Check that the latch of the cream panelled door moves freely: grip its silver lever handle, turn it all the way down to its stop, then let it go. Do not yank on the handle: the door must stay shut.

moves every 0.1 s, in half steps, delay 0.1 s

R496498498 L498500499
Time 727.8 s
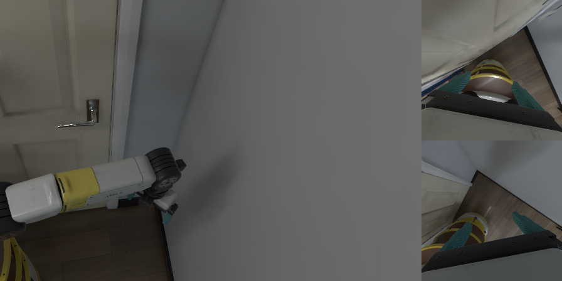C558 R524785351500600500585500448110e445707313 L392782395500600500585500448110e316697353

R496500500
R494500504502502501500
R488502510505502503500 L496498498
R482506513510504507496
R475510519513506509500
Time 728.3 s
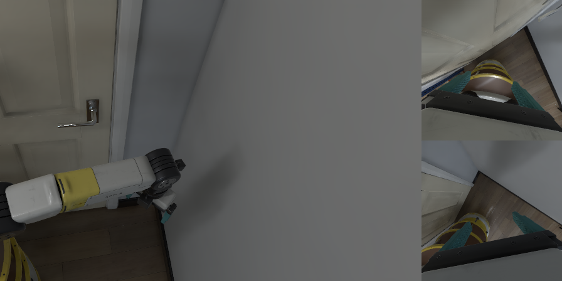C558 R523786352498600503585503447106e445707313 L392782395500600500585500448110e316697353

R470514525515506510497
R462516530518508513500
R458520535523510516496
R453520539527512518500
R448520541528514521496
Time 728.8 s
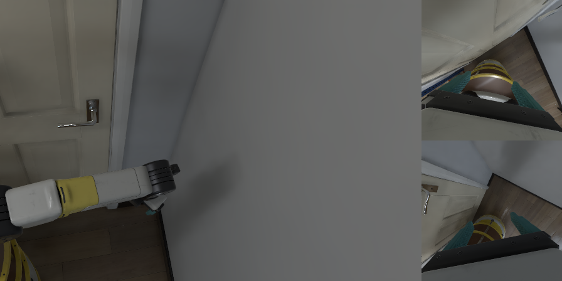C558 R512791362485596523577526442099e444706311 L392782395500600500585500448110e316697353

R448522546528514521500
R448522546530512520497
R449520544530512520500
R450518542528514521496
R451518545528514521500
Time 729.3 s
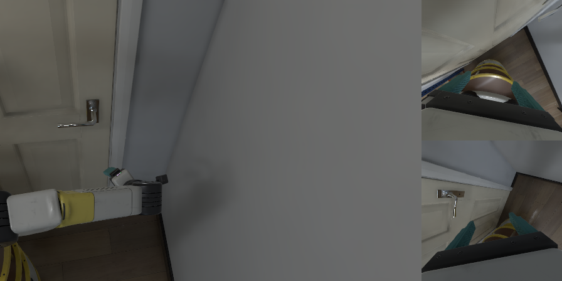C558 R500797373473584547563553443088e444706309 L392782395500600500585500448110e316697353

R451518545530512520496
R449518544530512520500
R450518542529514519497
R449518544528512521500
R450518542528512521496
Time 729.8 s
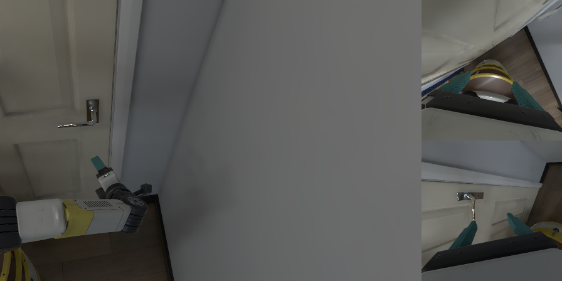C558 R486802385466561571544577454081e446707307 L392782395500600500585500448110e316697353

R453518541530514520500
R453518541530514520496
R455518540528512521500
R455518540528512521497
R456520538527514518500e560546492
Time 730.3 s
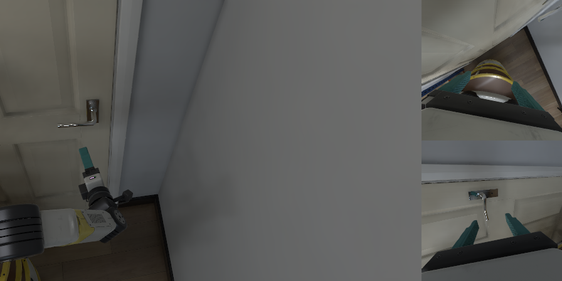C558 R473808397466533588522594474070e455713307 L392782395500600500585500448110e316697353

R457518537527512518500
R462514530523510516500
R467512526520510514496
R472508520517508511500
R479506516512506508500
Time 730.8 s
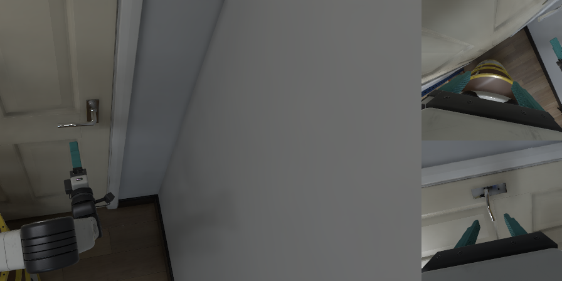C558 R463813406472507596504600494066e471726306 L392782395500600500585500448110e316697353

R486502511508504506500
R488500505507502504500
R492500503
hold
hold
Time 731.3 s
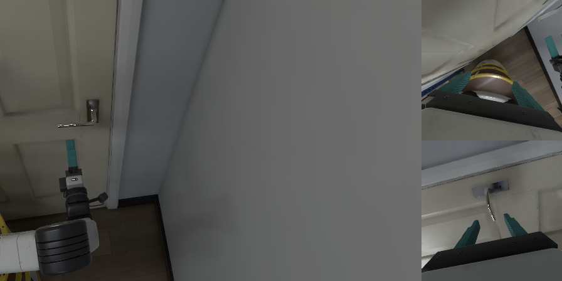C558 R461813408475500597500600500066e477733307 L392782395500600500585500448110e316697353

hold
hold
R496498498
hold
R496496498
hold
R496498498
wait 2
R497498505
